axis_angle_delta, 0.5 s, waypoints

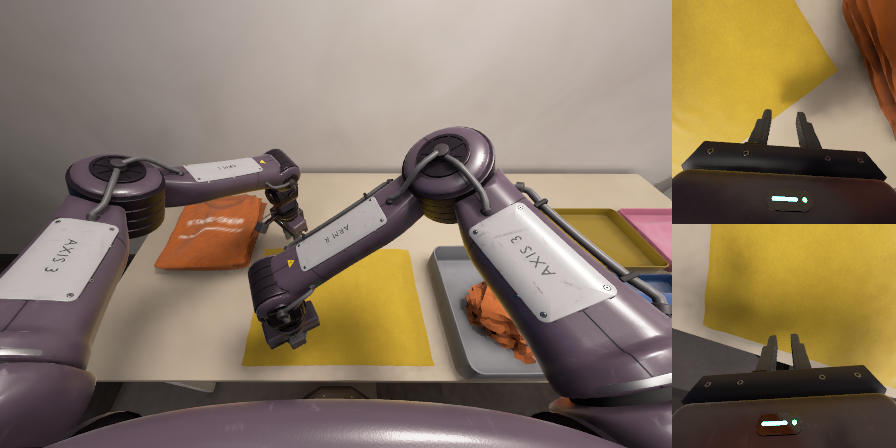R 297 96 69, 0 0 -100, 45 -89 0, 19. L 585 138 73, 0 0 -100, 69 72 0, 35. Base. Head 0 50. Camera 133 1 696, 64 0 -77, 0 -100 0

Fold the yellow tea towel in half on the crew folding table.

right position: -3.9 2.3 -1.0; rotation: -0.02 0.01 1.00 18.0; gripper: 3.4
left position: 0.3 -1.6 -1.3; rotation: 0.15 0.06 -0.99 1.5
base: 0.0 0.0 0.0
